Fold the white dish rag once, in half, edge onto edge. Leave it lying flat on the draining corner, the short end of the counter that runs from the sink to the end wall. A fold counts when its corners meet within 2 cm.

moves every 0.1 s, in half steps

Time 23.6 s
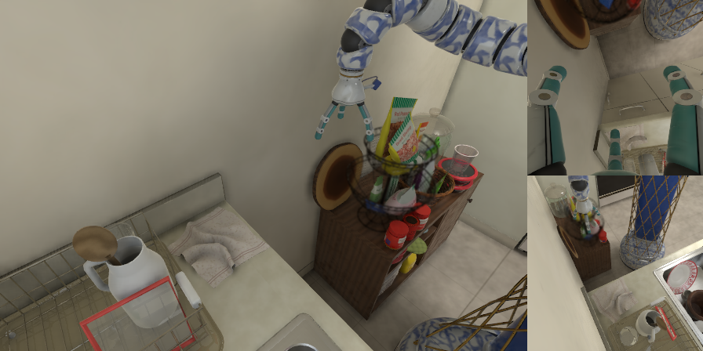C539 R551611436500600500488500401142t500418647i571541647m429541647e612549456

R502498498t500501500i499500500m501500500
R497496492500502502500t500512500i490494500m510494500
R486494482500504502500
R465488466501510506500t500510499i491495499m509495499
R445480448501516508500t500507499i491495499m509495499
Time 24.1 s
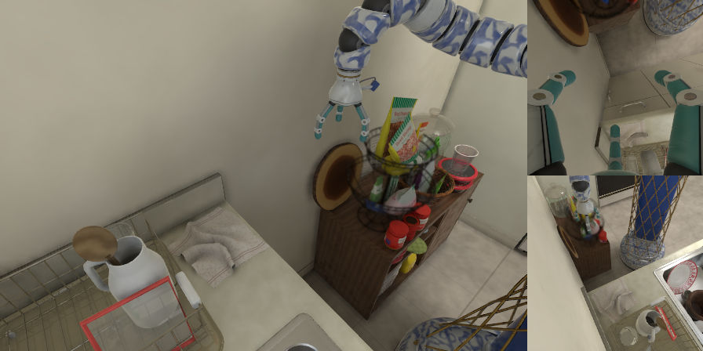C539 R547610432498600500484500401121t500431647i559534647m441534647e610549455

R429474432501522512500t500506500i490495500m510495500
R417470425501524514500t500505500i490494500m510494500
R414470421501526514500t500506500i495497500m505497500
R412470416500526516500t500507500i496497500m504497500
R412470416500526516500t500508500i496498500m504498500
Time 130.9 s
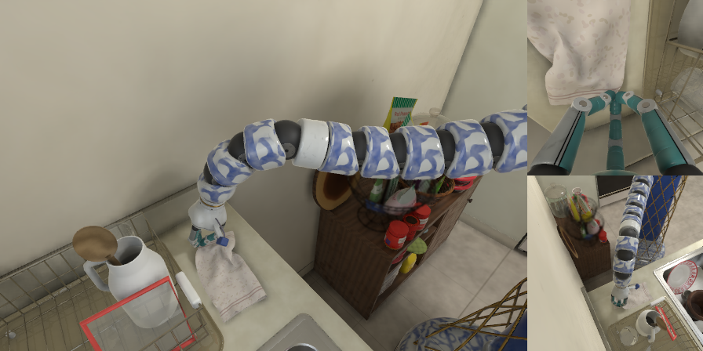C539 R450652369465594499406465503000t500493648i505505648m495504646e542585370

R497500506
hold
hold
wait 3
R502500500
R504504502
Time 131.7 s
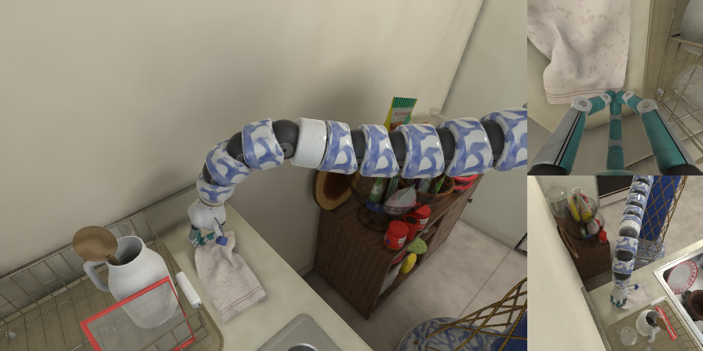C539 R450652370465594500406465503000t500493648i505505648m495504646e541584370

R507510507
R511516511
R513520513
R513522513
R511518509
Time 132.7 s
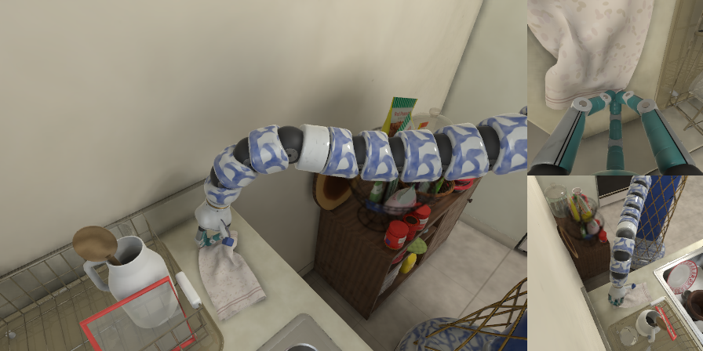C539 R452658373465594500406465503000t500493648i505505648m495504646e544590373

Rt500520486i476484478m521487481
R498496498t500497495i500497493m499499495
R496496500t500483498i517507498m483509500
R494494499t500479500i521510500m480511502
R492494499t500482501i520510502
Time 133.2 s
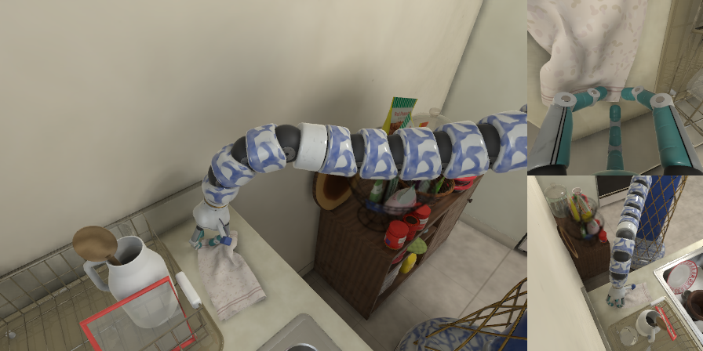C539 R451657373465594500406465503032t500475646i520511646m479512646e543588373

R492494499t500493500i509505501m492504501
R492494499i502501501m498501500
R492492499t500501501
R492490501
R492490501t500501500
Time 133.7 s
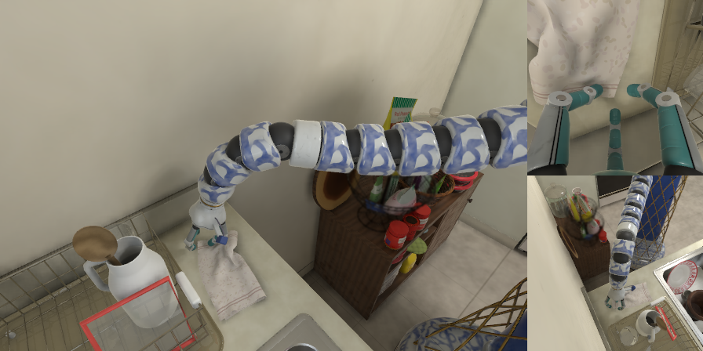C539 R449656373465594500406465503041t500471647i525514647m475514647e540585372

R492492501
R494494501
R494492501
R492492499
R494488497
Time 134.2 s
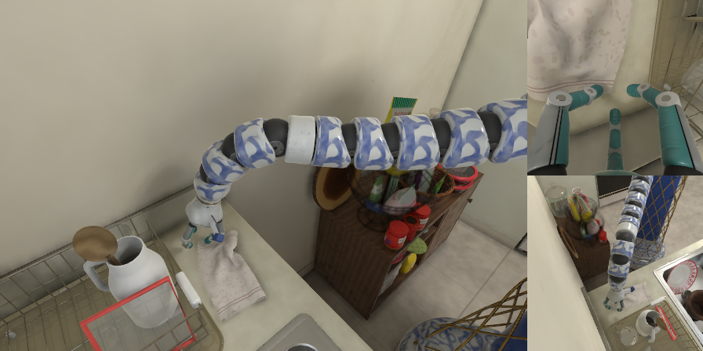C539 R447655374465594500406465503041t500472646i524514647m475514647e538581371

R498482500
R506472503
R512460505
R514452505
R515456510
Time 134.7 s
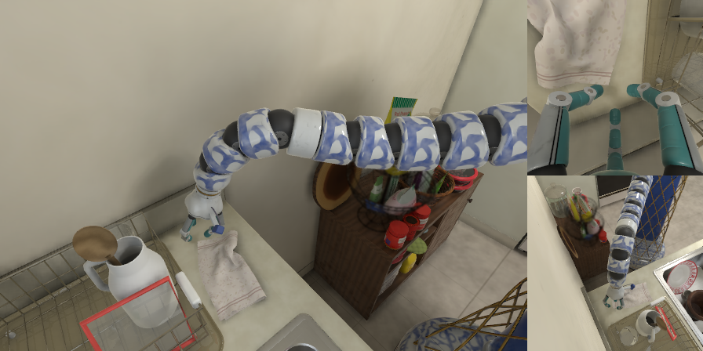C539 R448648375465594500406465503041t500472646i524514647m475514647e539581372

R511464509
R508476505
R506490501
hold
hold
R504498496498504500500t500488500i510506500m490506500
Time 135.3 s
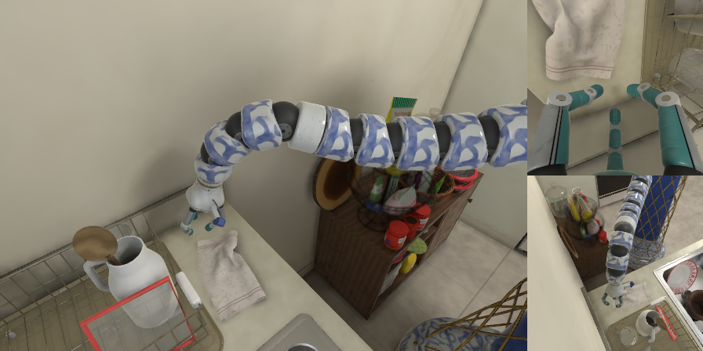C539 R449644376465594500406465503041t500472646i524514647m475514647e540580374

R509500493496506500500t500476500i521512500m480512500
R515502488492512499500t500467500i529517500m471517500e508502497
R520502484488516499500
R524502482486520501500
R526504479484520500500
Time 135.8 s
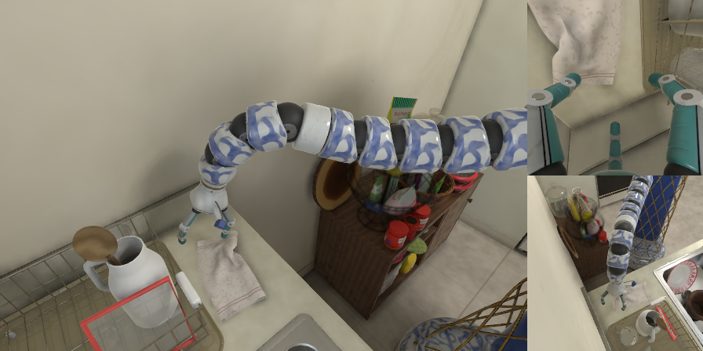C539 R452645373466594497407467514109t500437647i554531647m446531647e543582375

R526506479484522498500
R528510479484522498500
R528508479484522498500
R528506479484522498500
R529506477484520498500
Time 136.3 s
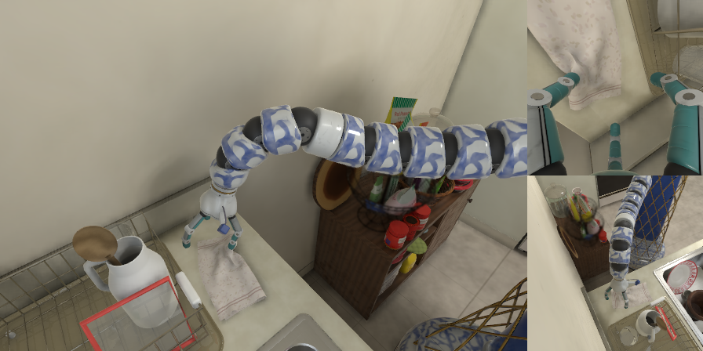C539 R458646369465593491411470534112t500436647i555532647m445532647e549587377

R528508479484520498500
R526508479484522498500
R527506477482522498500
R526508481484522498500
R526510481486518499500e525514513
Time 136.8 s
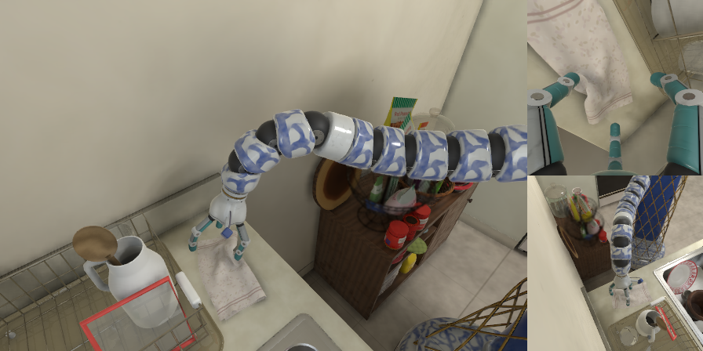C539 R463648364464592485418476551112t500436647i555532647m445532647e554592382

R520510484488514499500
R513512489492510499500
R507518493
R504520496
R502522498
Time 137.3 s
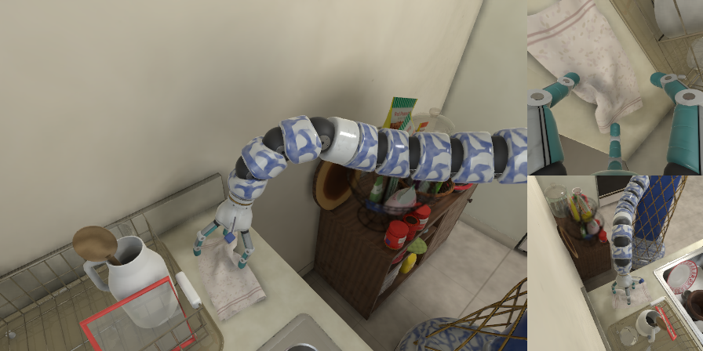C539 R466652362464592483421480559112t500436647i555532647m445532647e557594383

R502522498
R502520498
R502518498
R502514500
R502510500
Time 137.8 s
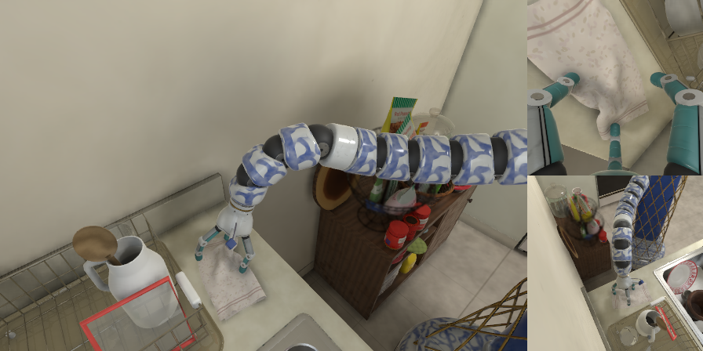C539 R466657362464592483421480558112t500436647i555532647m445532647e557597382

hold
R502502498
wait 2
Rm500499500
Rt500499500i501501500m499500500
R500498498t500490500i509505500m490505500
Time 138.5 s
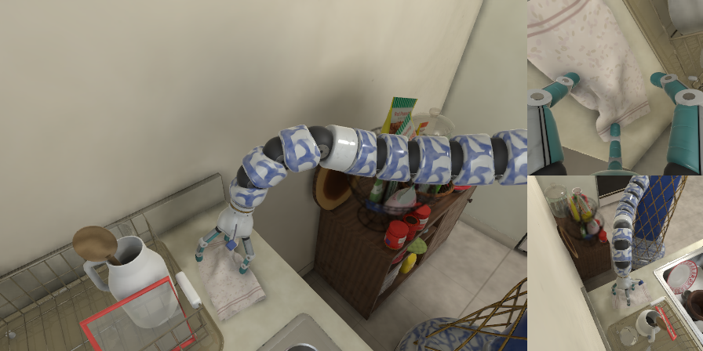C539 R466657362464592483421480558112t500436647i555532647m445532647e557598382

R498498500500496502500m488506499
R496498502498494500500m488506499
R494500503498494500500
R491500505498494500500m496501499
R491500507500494500500
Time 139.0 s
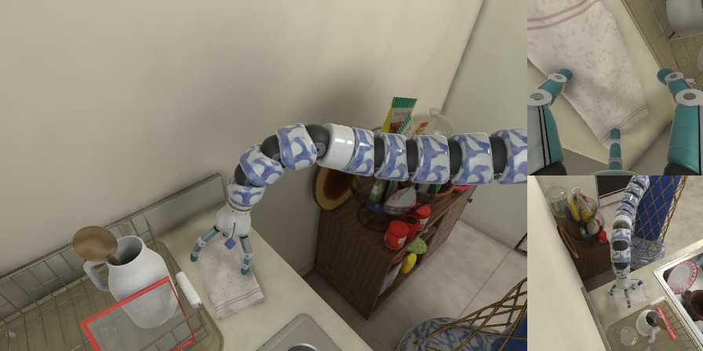C539 R465657363464592481419480556135t500426647i564537647m432540646e556597382

R489498509500494500500m500498500
R487498511500494500500m501498500
R487496511498494502500m502497500
R489496509498492502500
R493498511m502498500
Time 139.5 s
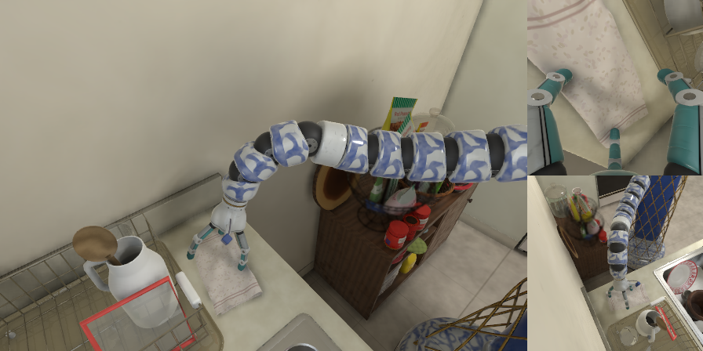C539 R462657365465592480417480552133t500426647i564537647m434537646e553595383

R493498513500494500500m502499501
R495498510
R498498504500496500500
Rm501500501
hold
